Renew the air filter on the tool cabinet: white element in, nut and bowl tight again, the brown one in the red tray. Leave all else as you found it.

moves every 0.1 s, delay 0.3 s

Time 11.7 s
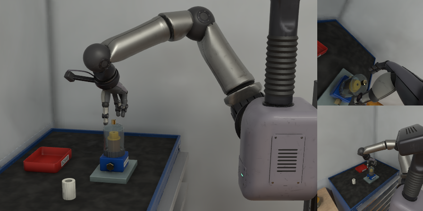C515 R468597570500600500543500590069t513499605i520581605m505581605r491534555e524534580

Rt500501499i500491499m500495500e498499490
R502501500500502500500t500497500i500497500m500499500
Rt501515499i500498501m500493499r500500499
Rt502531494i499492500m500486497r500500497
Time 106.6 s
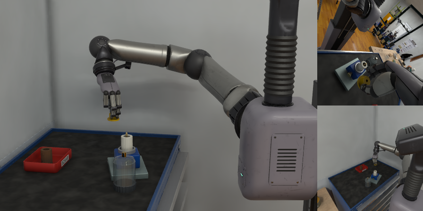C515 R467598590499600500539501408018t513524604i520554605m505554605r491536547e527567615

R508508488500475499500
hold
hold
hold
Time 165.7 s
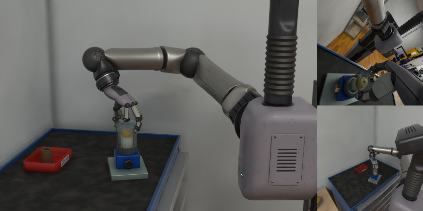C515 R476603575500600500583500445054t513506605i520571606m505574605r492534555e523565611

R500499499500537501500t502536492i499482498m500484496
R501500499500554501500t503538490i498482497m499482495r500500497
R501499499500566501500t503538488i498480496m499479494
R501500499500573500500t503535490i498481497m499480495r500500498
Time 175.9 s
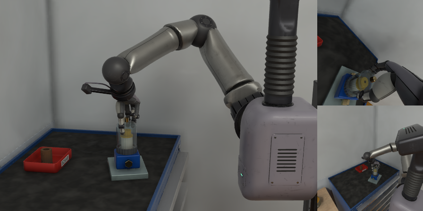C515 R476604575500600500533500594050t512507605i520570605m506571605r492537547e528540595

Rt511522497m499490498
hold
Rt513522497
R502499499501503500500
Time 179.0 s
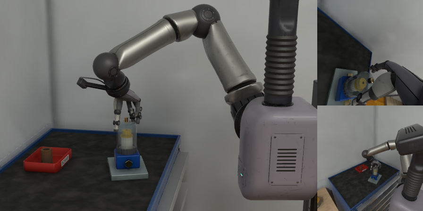C515 R476601575500600500548500588081t513493604i520586605m505586605r492534555e528532583

R500464499501437500500e526536562
R500466499501439500500e519547563
R500472500501451501500e513543549
R501481500501469501500
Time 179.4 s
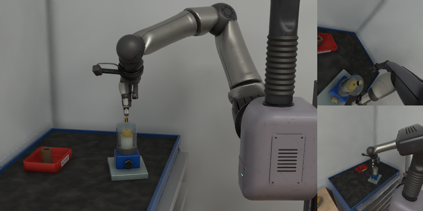C515 R477589575500600500485500599081t513490603i520588605m505590605r492534555e540532592

hold
R500496498
hold
hold
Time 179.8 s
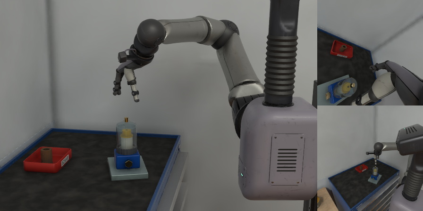C515 R477581575499600500440499580081t513489603i520588605m505590605r492534555e545545608

hold
hold
hold
R500500498
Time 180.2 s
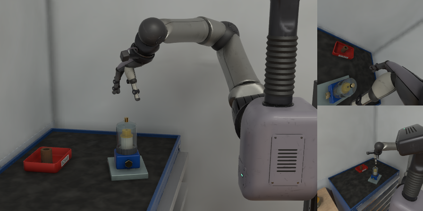C515 R476580575499600501438499578081t513489603i520588605m505590605r492534555e546546609

hold
hold
R500500499
hold
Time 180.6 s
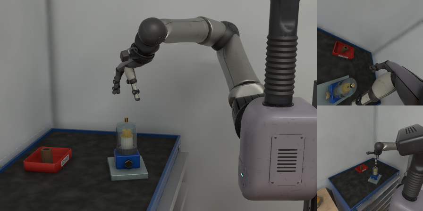C515 R476581575499600500438499578081t513489603i520588605m505590605r492534555e546546609

R500500499
hold
hold
hold
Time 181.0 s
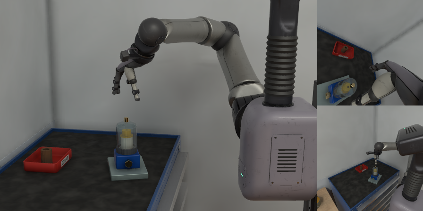C515 R476581575499600500438499578081t513489603i520588605m505590605r492534555e546546609

done
